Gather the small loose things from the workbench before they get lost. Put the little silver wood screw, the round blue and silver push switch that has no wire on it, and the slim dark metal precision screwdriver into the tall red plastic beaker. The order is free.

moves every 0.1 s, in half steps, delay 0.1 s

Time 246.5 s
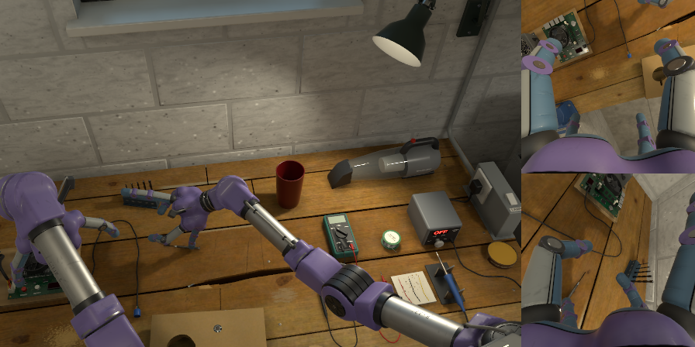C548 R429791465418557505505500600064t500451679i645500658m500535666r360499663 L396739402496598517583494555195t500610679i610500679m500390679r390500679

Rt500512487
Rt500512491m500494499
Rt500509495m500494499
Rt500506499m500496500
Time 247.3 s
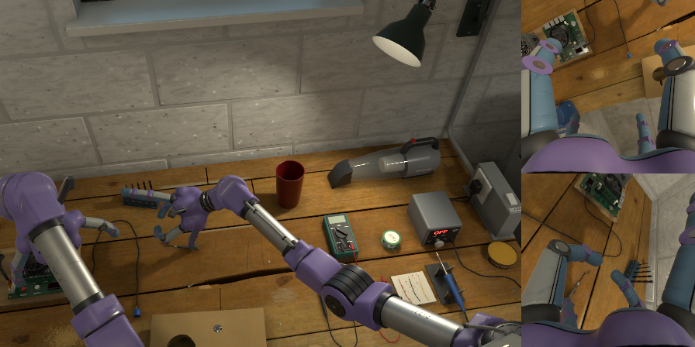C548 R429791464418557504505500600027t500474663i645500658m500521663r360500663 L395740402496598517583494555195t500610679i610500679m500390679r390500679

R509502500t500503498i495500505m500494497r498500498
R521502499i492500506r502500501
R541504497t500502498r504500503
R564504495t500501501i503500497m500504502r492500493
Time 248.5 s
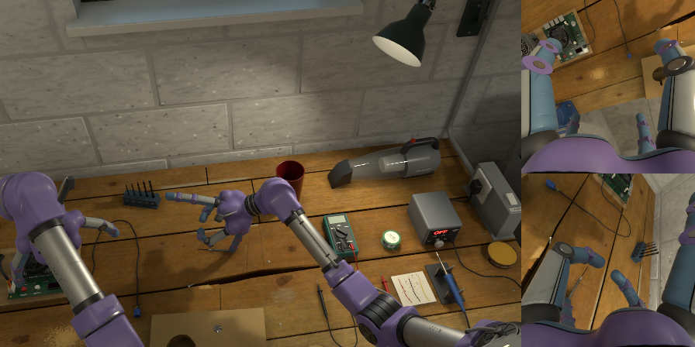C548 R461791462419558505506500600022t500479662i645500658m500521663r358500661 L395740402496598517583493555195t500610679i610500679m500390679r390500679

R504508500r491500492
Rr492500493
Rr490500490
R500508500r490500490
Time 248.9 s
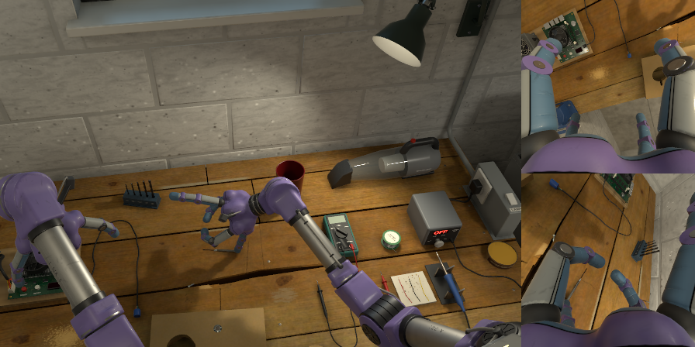C548 R462791461419558504505500600022t500479662i646500658m500521663r356500659 L395739402496598517583493555195t500610679i610500679m500390679r390500679

hold
R502508501499500497500r491500492
R503506504500500487500
R505508504500498471500r492500492
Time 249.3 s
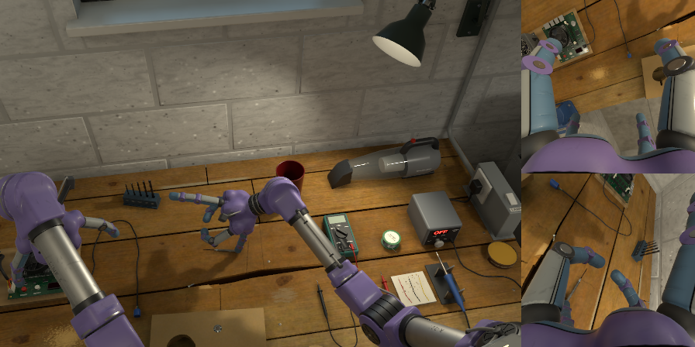C548 R462791461419559504505500600022t500479662i646500658m500521663r355500658 L395739402496598517583494555195t500610679i610500679m500390679r390500679

R512518508501498456500r497500497
R521536507500498443500r504500504
R534554507498502428500r506500506
R540562503496504423500
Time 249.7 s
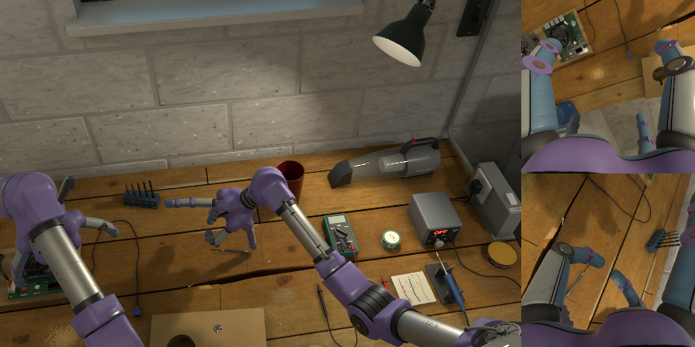C548 R466797463439580503504498600022t500479662i646500657m500521663r348500652 L395739402496598517583494555195t500610679i610500679m500390679r390500679

R540556499497504430500r503500503
R537544497500504443500
R529532496501504456500
R520522496501502470500
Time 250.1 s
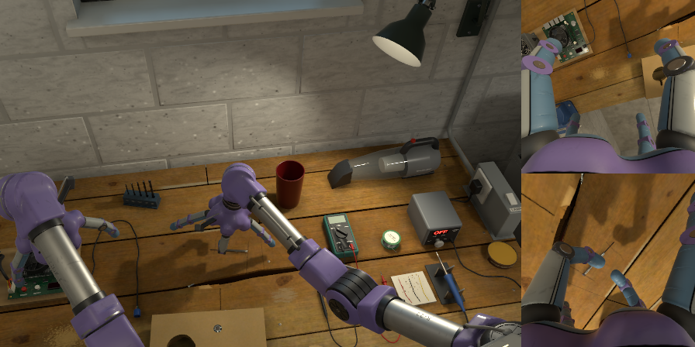C548 R476809463483599503506498600022t500479662i646500657m500521663r353500657 L395740402496598517583494555195t500610679i610500679m500390679r390500679

R512510497501500483500
hold
hold
R498502499
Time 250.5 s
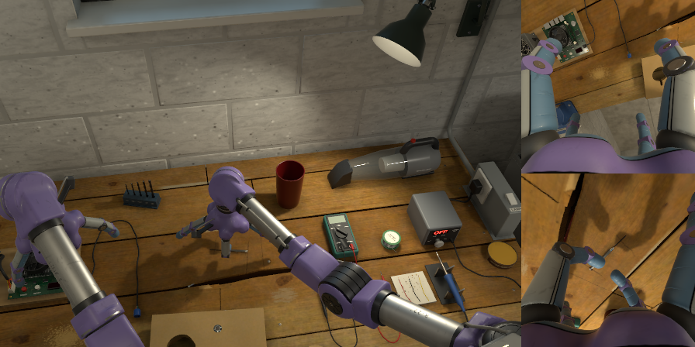C548 R479812463498600503506497600022t500479662i646500657m500521663r354500657 L395739402496598517583494555195t500610679i610500679m500390679r390500679

hold
R501514498498500499500
R504532495495498497500
R506542496495496496500
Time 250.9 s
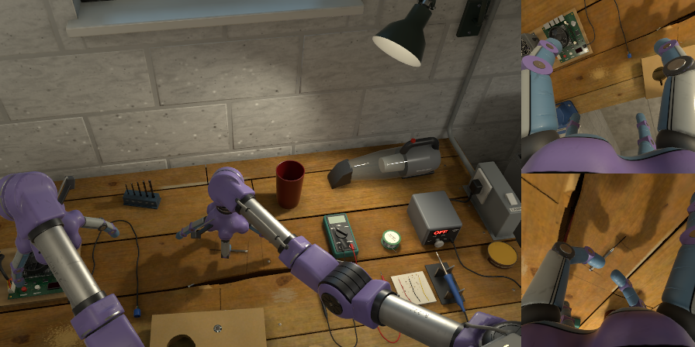C548 R479813462498600503506497600022t500479662i646500657m500521663r354500657 L395740402496598517583494555195t500610679i610500679m500390679r390500679

R503540499496496498500
R500528500498498499500
hold
hold
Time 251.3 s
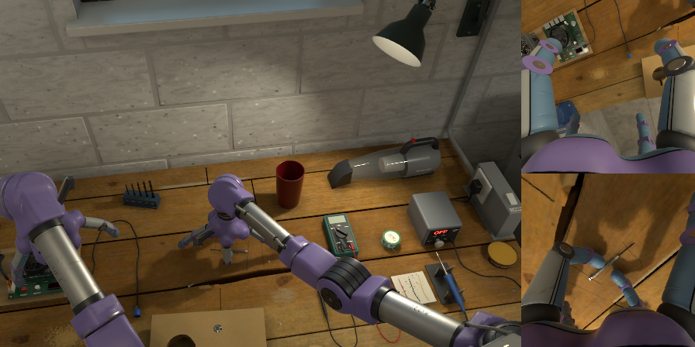C548 R480821462500600500504500600022t500479662i646500657m500521663r354500657 L395740402496598517583494555195t500610679i610500679m500390679r390500679

hold
R500504500
R500508500
R500510500
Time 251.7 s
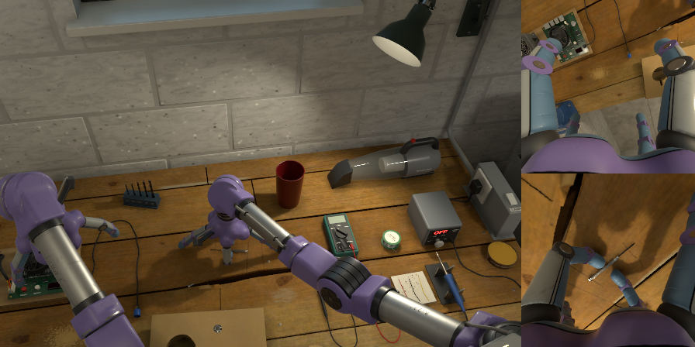C548 R480821462500600500504500600022t500479662i646500657m500521663r354500657 L395740402496598517583494555195t500610679i610500679m500390679r390500679

R500512500
R500512500
R500500500t500500501
hold
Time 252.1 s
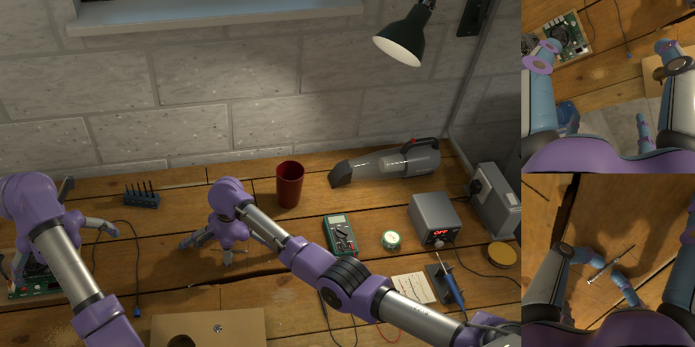C548 R480823462500600500504500600021t500479662i646500657m499520662r354500657 L396739402496598517583494555195t500610679i610500679m500390679r390500679

Rm501501501
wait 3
Rt500504501m500496501
Rt500505500
R501502498t500505500m500495500
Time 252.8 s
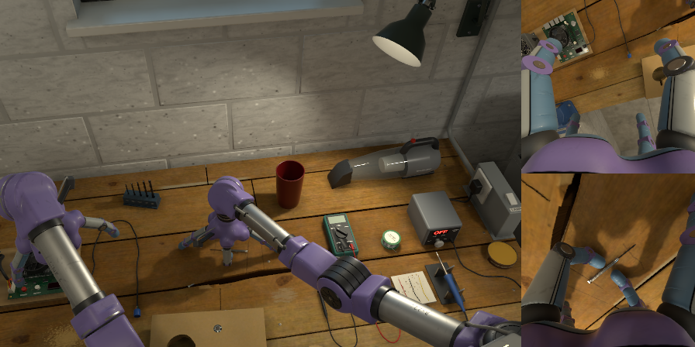C548 R480823462500600500504500600020t500480663i646500657m500520663r354500657 L395740402496598517583494555195t500610679i610500679m500390679r390500679

Rt500505500m500495500
Rt500505500m500495500
R500502500t500505500m500495500
Rt500505500m500495500
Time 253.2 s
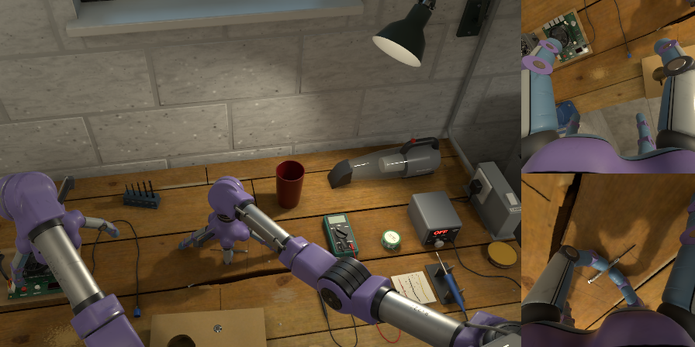C548 R480823462500600500504500600007t500487663i646500657m500514663r354500657 L395740402496598517583494555195t500610679i610500679m500390679r390500679

Rt500504500m500495500
Rt500500499m500499499r501500501
Rt500501497i495500504m500496496r506500505
Ri493500506r507500506
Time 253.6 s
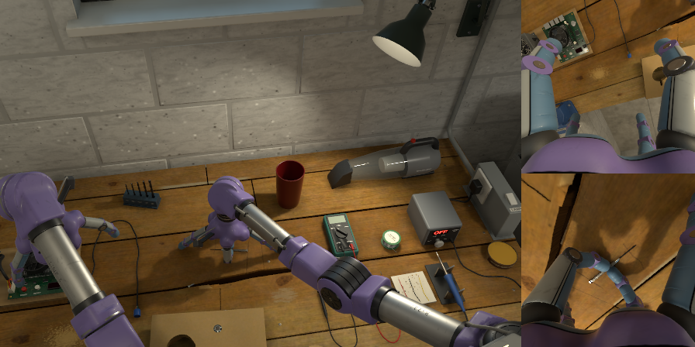C548 R480823462500600500504500600001t500490664i646500657m500511664r354500657 L395739402496598517583494555195t500610679i610500679m500390679r390500679

Rt500503499i492500506m500496498r508500506
Rt500503499i493500506r508500506
Ri492500505r508500506
Ri493500505r508500506
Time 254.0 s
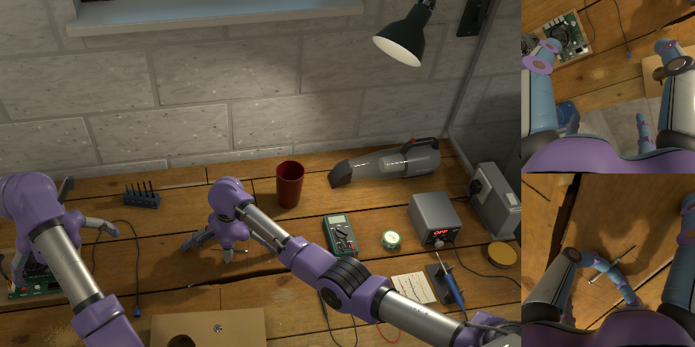C548 R480823462500600500504500600000t500491662i638500663m500510662r362500664 L395740402496598517583494555195t500610679i610500679m500390679r390500679

Ri492500505r508500505
R500498500
R500494500r507500505
R500486500i495500504r507500505
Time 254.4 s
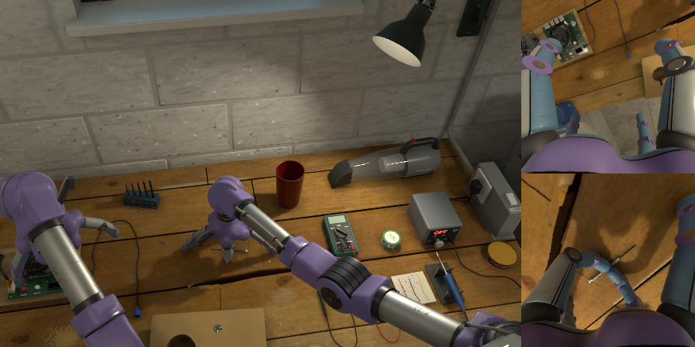C548 R480822462500600500504500600000t500491662i634500666m500510663r366500667 L395740402496598517583494555195t500610679i610500679m500390679r390500679

R500478500i496500503
R504468506i496500503r503500502
R512456517497500501500
R521444532496502503500
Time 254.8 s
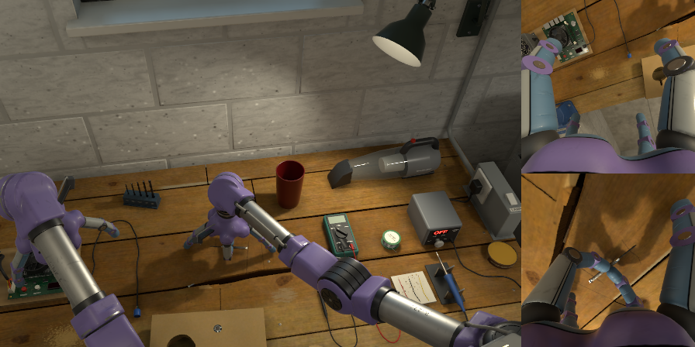C548 R480818462500600500504500600000t500491662i629500670m500510663r373500672 L395740402496598517583493555195t500610679i610500679m500390679r390500679

R530432545496502505500
R540424556497502507500
R550422568496502514500
R557422575495502520500
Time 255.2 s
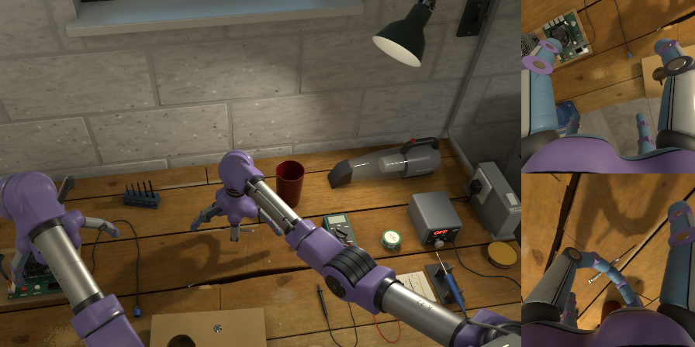C548 R486804471497600498505502600000t500491662i627500671m500510663r373500672 L395740402496598517583493555195t500610679i610500679m500390679r390500679

R563424578496500522500
R564424576500502524500
R565424573503502526500
R565428570505502527500
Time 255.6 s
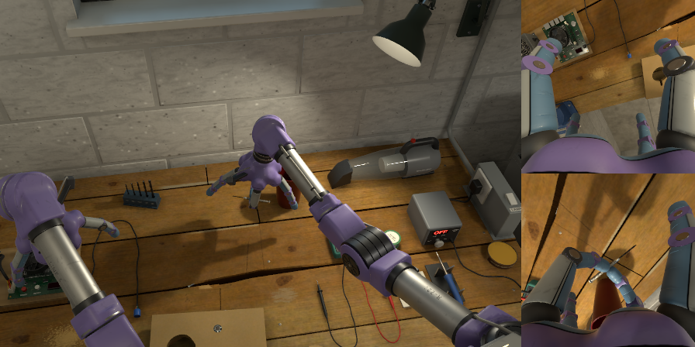C548 R498787487481598496505505600000t500491662i627500672m500510663r373500672 L395740402496598518583493555195t500610679i610500679m500390679r390500679

R564438567507504528500
R558458560507504528500
R551482552507502528500
R543502544506502529500
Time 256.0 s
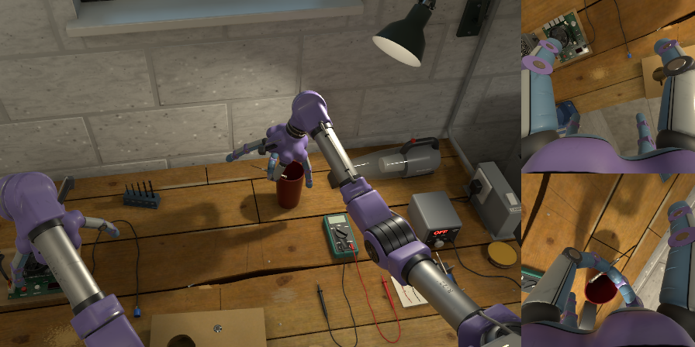C548 R511774501462592501507501600000t500491662i627500672m500510663r373500672 L395740402496598518583493555195t500610679i610500679m500390679r390500679

R538522537506504534500
R534534531505506537500
R528542524504508539500
R521540516504508535500
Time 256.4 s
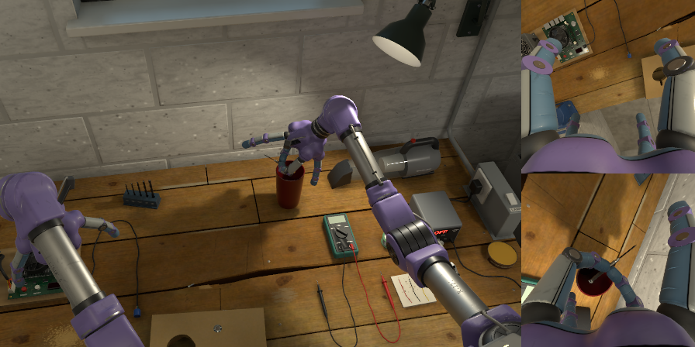C548 R518777510441581506509500600000t500491662i627500672m500510663r373500672 L395740402496598518583493555195t500610679i610500679m500390679r390500679

R515536509503506526500
R508524506503504517500
R504512502500502509500
hold
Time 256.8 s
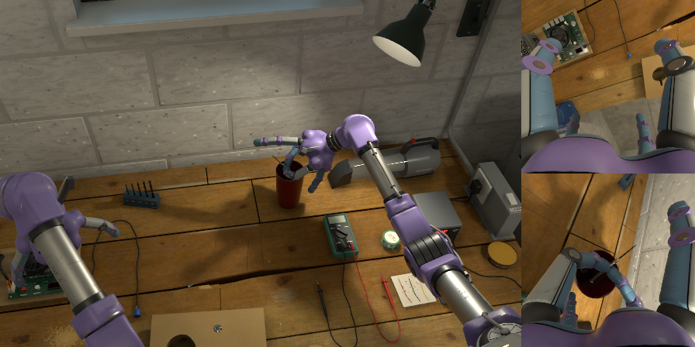C548 R521784513427568510514500599000t500491662i627500672m500510663r373500672 L395740402496598517583493555195t500610679i610500679m500390679r390500679

hold
hold
Rt500501499m500498498
Rt500501500m500499500
Rt500498500m500502500
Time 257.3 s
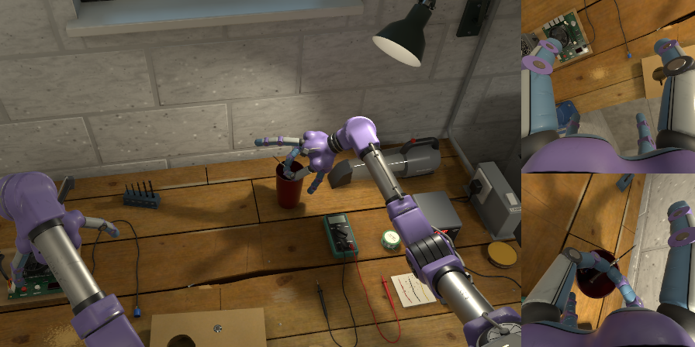C548 R521784513426567510514500599000t500491662i627500672m500510662r373500672 L395740402496598517583494555195t500610679i610500679m500390679r390500679

Rt500496500m500504500
Rt500491500i504500497m500509500r496500497
Ri511500492r489500492
Ri514500490r486500490
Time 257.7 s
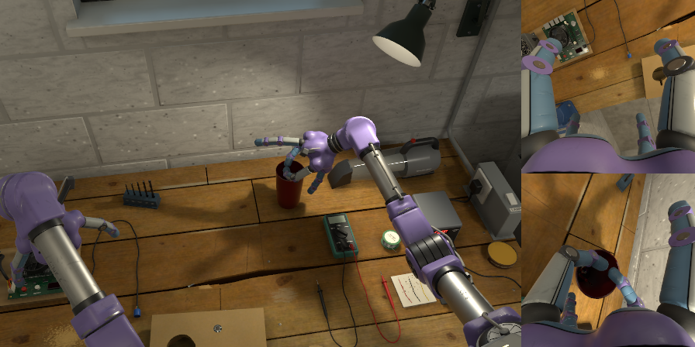C548 R521784513426567510514500599011t500485662i628500670m500515662r371500671 L395740402496598517583494555195t500610679i610500679m500390679r390500679

Ri512500492r487500490
Rt500499500i508500494r491500493
Ri505500496
Rr497500497
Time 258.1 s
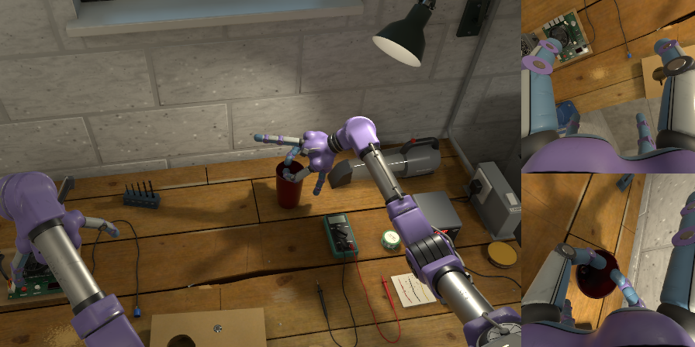C548 R521784513426567510514500599018t500481663i643500660m500519663r356500659 L395740402496598517583494555195t500610679i610500679m500390679r390500679

Ri505500496
hold
Ri503500497
hold
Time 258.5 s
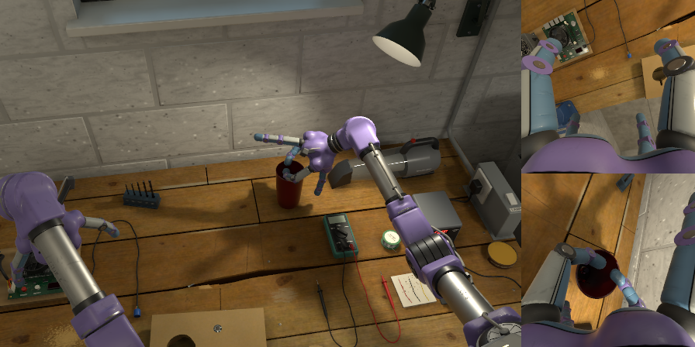C548 R521784513426567510514500599018t500481663i646500658m500519663r355500658 L395740402496598517583494555195t500610679i610500679m500390679r390500679

hold
R497490496501498494500t500502499i498500502m500497498r501500502
R493480490500496487500t500501500i500501500m500499500r499500500
R485474480500494480500t500501499i498500502m500497498r502500502
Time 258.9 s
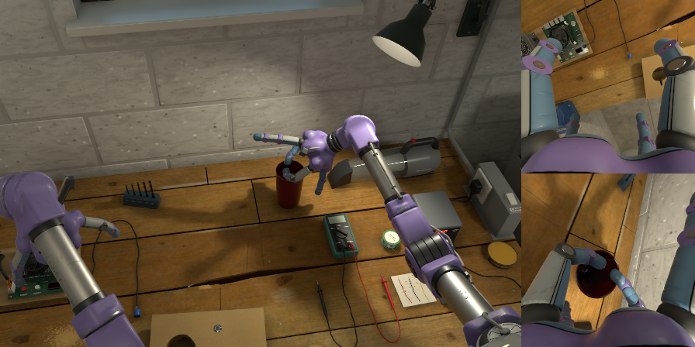C548 R521783512428569510513499599016t500482662i645500658m500518662r354500658 L396740402496598517583494555195t500610679i610500679m500390679r390500679

R479478470500492476500t500500501i501500499m500500501r500499500
R467486453501488470500
R450498437504486464500r496500496
R432514424504484464500
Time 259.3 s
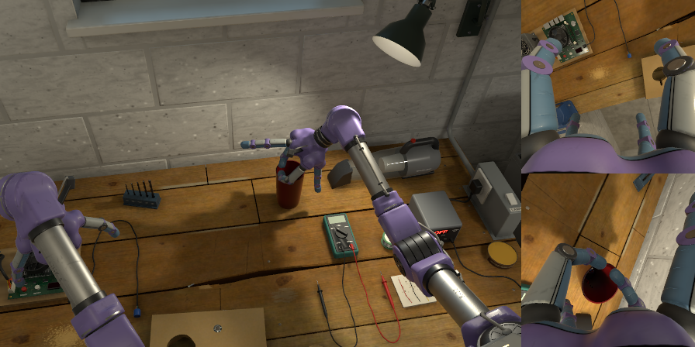C548 R516779504442581506506497600015t500482663i646500658m500517663r357500660 L396740402496598517583494555195t500610679i610500679m500390679r390500679

R418530415502482463500
R413540413504476467500
R410542414506472472500r496500496
R412544415507468477500
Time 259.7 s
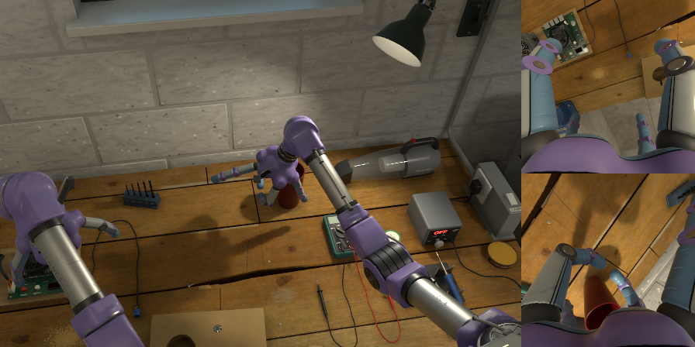C548 R500786486462593503489493599015t500482663i646500657m500517663r357500660 L395740402496598517583494555195t500610679i610500679m500390679r390500679

R411546416508466477500
R411548416509466480500
R412546415508466482500
R414544414510466483500
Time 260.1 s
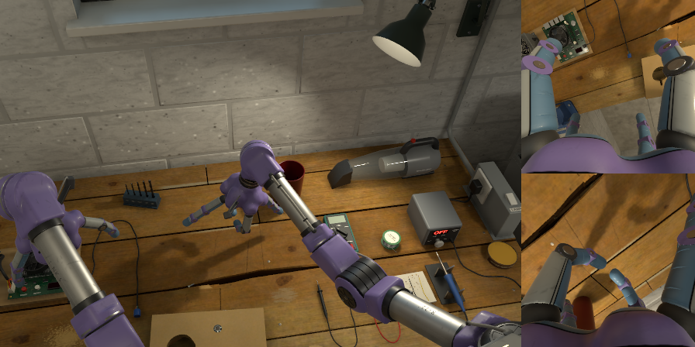C548 R482796468477597501464490593015t500482663i646500657m500518663r357500660 L395740402496598517583494555195t500610679i610500679m500390679r390500679

R417544413510468483500
R421544414511468485500
R425540419510470487500
R435538426510474489500
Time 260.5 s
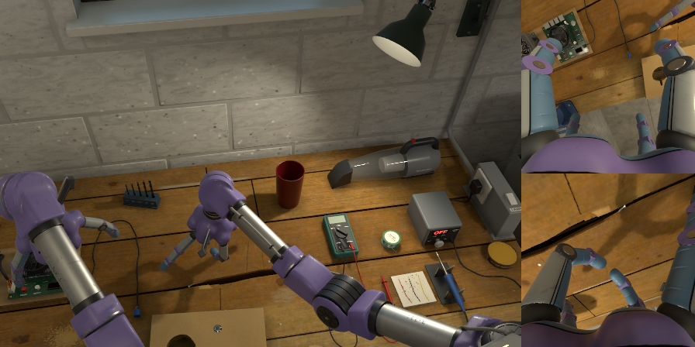C548 R465806450488599504442490580015t500482663i646500657m500518663r357500660 L395740402496598517583494555195t500610679i610500679m500390679r390500679

R446532437509478491500
R459530450507484494500
R469524463505488498500
R482516478504492500500
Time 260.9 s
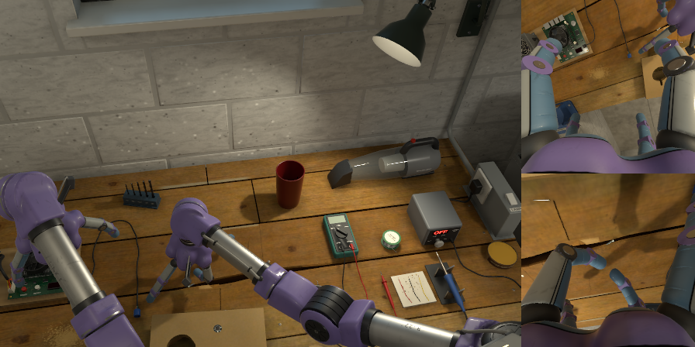C548 R454813438493599508430489570015t500482663i646500657m500518663r357500660 L395740402496598517583494555195t500610679i610500679m500390679r390500679

hold
R499502497500500500500
R500500500
hold
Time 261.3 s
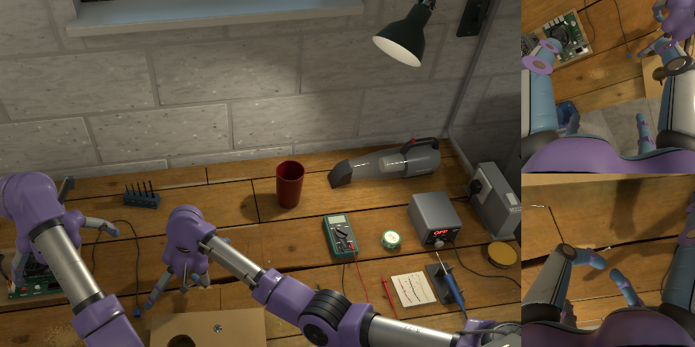C548 R453814436494599510428489568015t500482663i646500657m500518663r357500660 L395740402496598517583494555195t500610679i610500679m500390679r390500679

hold
R502516492
R501532483
R501538483
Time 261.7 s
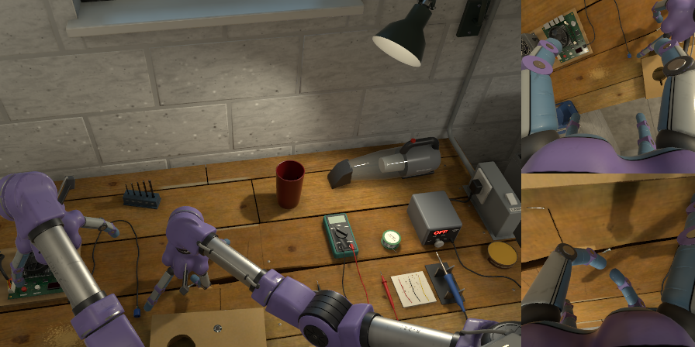C548 R453816435493599509428489569015t500482663i646500657m500518663r357500660 L395740402496598517583494555195t500610679i610500679m500390679r390500679

R502528492
R501516498499500502500
R500504500
hold
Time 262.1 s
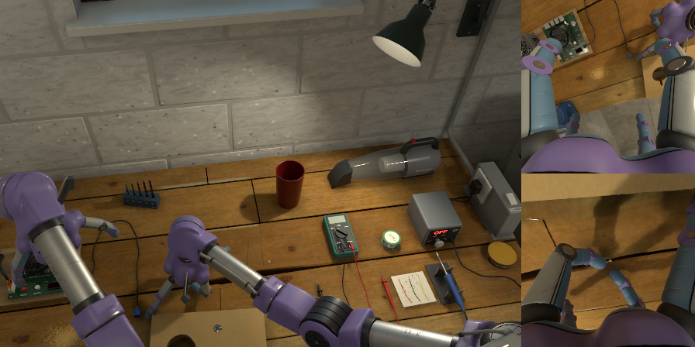C548 R453821433493599509428489569015t500482663i646500657m500518663r357500660 L395740402496598517583494555195t500610679i610500679m500390679r390500679

R500500500
hold
R500502500
R500504500
R500506500
R500508500
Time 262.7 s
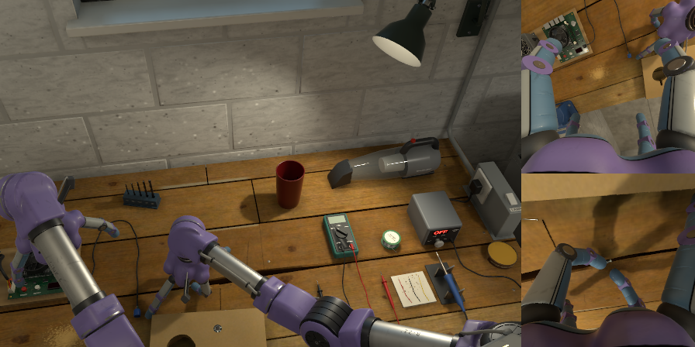C548 R453822433493599509428488569015t500482663i646500657m500518663r357500660 L395740402496598517583494555195t500610679i610500679m500390679r390500679

R500508500
R500508500
R500506500
R500506500
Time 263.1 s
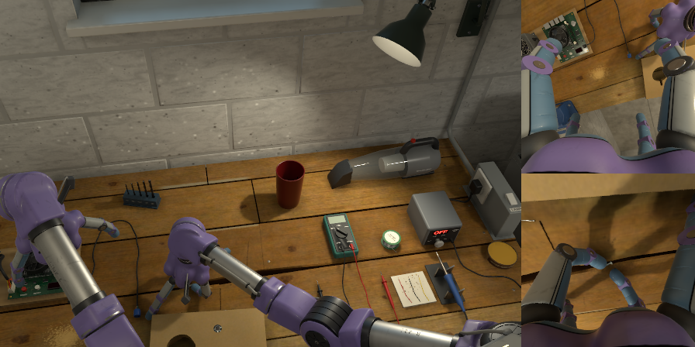C548 R453823433493599509428488569015t500482663i646500657m500517663r357500660 L395740402496598517583494555195t500610679i610500679m500390679r390500679

R500508500
R500500500m500501501
hold
hold
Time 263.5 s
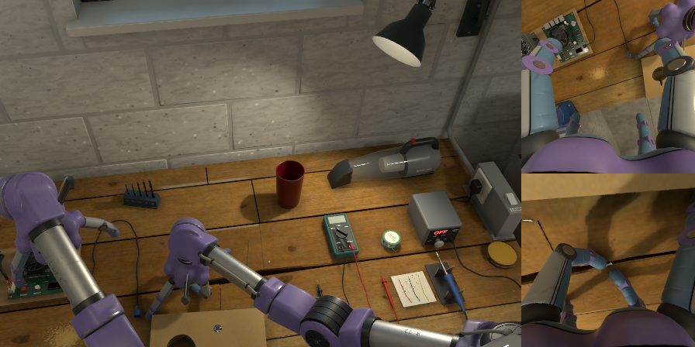C548 R453823433493599509428488569015t500482663i646500657m500517662r357500660 L395740402496598517583494555195t500610679i610500679m500390679r390500679

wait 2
Rm500501501
Rt500505500m500496501r497500497
hold
Rt500505500m500495500
Rt500505500m500495500r497500497
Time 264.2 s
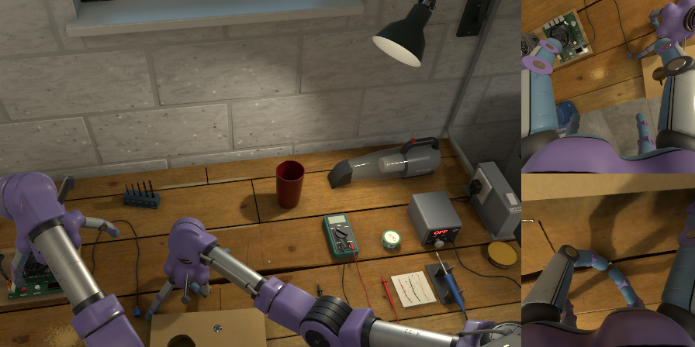C548 R453823433493599509428488569008t500487663i646500657m500514663r357500661 L395740402496598517583494555195t500610679i610500679m500390679r390500679

Rt500505500m500495500
Rt500505500m500495500
Rt500504500m500495500
Rt500502498i498500502m500497498r497500497
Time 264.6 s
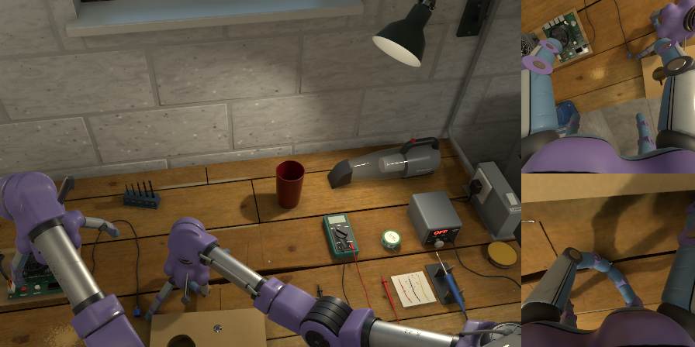C548 R453823433493599509428488569000t500491663i646500657m500509663r358500661 L395739402496598517583494555195t500610679i610500679m500390679r390500679

Rt500504497i493500506m500495496r501500501
Rm500495496r504500503
R502500501i492500506r505500504
Ri492500506r506500504
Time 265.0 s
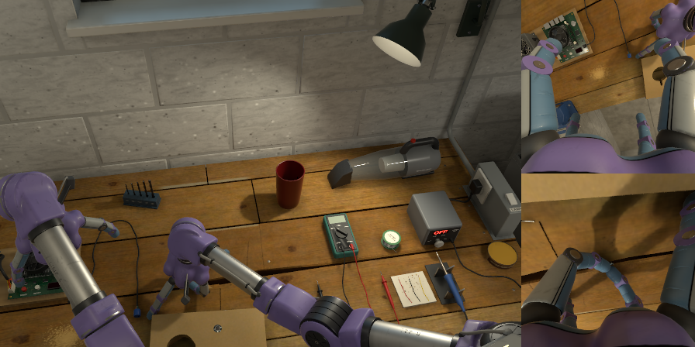C548 R453823433493599509428488569000t500492663i640500662m500508663r362500664 L395739402496598517583494555195t500610679i610500679m500390679r390500679

Ri492500506r507500505
R499502502t500503498i492500505m500496497r505500504
Ri494500504r505500503
Rr503500502
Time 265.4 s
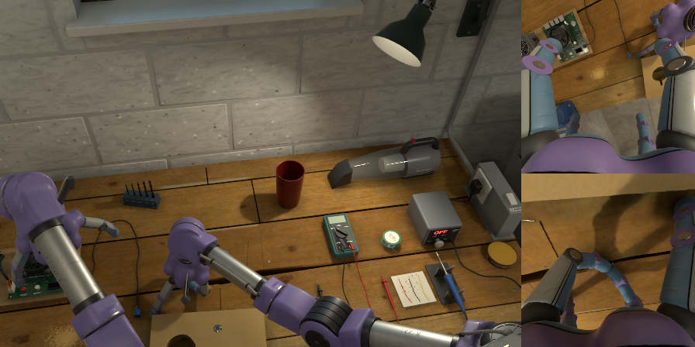C548 R453823433493599509428488569000t500492663i633500668m500508663r365500667 L395739402496598517583494555195t500610679i610500679m500390679r390500679

R500500500t500504498i493500504m500495497r501500501
R500498500m500495496r506500504
R500496500i493500504r505500504
R502492501i493500504r503500502
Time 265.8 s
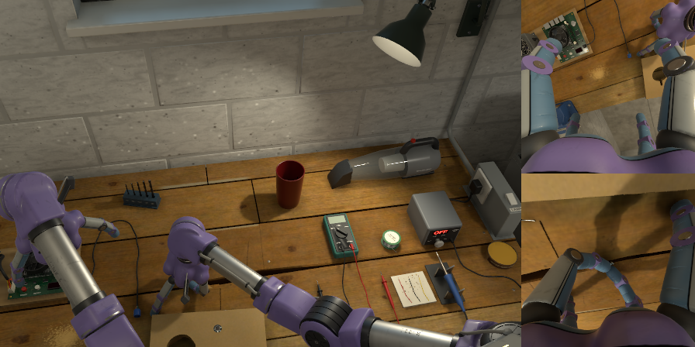C548 R453822433493599509428488569000t500492663i629500670m500509663r367500668 L395740402496598517583494555195t500610679i610500679m500390679r390500679

R502484501i494500504r503500502
R503476504t500502498i498500501m500496497r499500499
R505470504i503500498m500496498
R505468504i506500497
